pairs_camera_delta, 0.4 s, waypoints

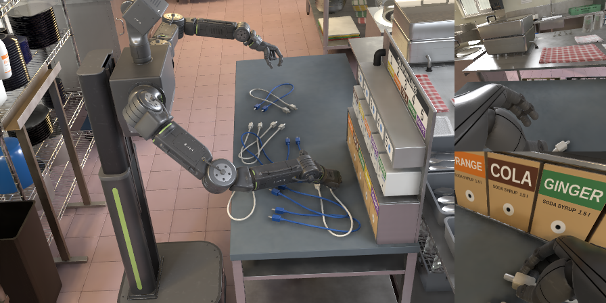R 358 111 1880, 5 44 90, 99 -11 0, 11, tips 12 28 104, 21 51 105, 5 52 105, -8 34 49, -18 34 45. L 208 -373 2294, 31 94 10, -88 33 -35, 27, tips 13 -19 105, 20 -59 105, 5 -59 105, -8 -34 56, -18 -33 50. Base. Camera 1178, -9 -83 -55

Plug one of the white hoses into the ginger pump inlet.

R: position x=-3 y=-31 z=-22 rotation rx=-0.3 ry=+0.2 rz=+0.6 grip=-11 thumb thumb_x=+4 thumb_y=+29 thumb_z=-14 index index_x=-3 index_y=-15 index_z=-6 middle middle_x=-1 middle_y=-14 middle_z=-7 ring ring_x=-1 ring_y=+1 ring_z=-2 little little_x=+0 little_y=+1 little_z=-2 | L: rotation rx=+0.3 ry=+0.1 rz=+0.1 grip=+1 thumb thumb_x=+0 thumb_y=+0 thumb_z=+0 index index_x=+0 index_y=+1 index_z=+0 middle middle_x=+0 middle_y=+0 middle_z=+0 ring ring_x=-1 ring_y=+0 ring_z=+0 little little_x=+1 little_y=+0 little_z=+0 | base forward=+0 left=+1 turn_left=+0.0
